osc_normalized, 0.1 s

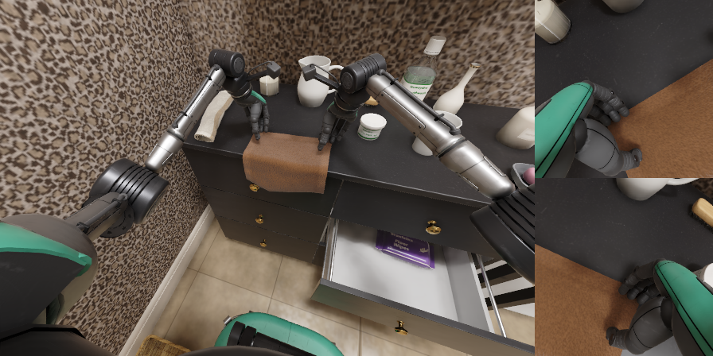R 618 32 877, -29 18 -94, 95 -2 -30, 47, tips 14 16 124, 21 78 125, 4 79 125, -12 79 122, -27 80 110. L 617 218 876, -29 -18 -94, -96 0 29, 46, tips 15 -16 124, 21 -77 125, 4 -78 125, -12 -79 121, -28 -80 110. Base. Head 18 42. Camera 142 26 1266, 60 23 -77, 31 -95 -5

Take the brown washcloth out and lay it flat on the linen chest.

[0.015, -0.001, -0.002, -0.004, -0.008, 0.001, -0.06, 0.000, 0.000, 0.000, 0.000, 0.000, 0.000, 0.000, 0.000, 0.000, 0.000, 0.000, 0.000, 0.000, 0.000, 0.000, 0.008, 0.001, 0.003, 0.000, 0.000, 0.000, -0.05, 0.000, 0.000, 0.000, 0.000, 0.000, 0.000, 0.002, -0.007, 0.004, 0.000, 0.000, 0.000, 0.000, 0.000, 0.000, 0.000, 0.000, 0.000, 0.000, 0.000]
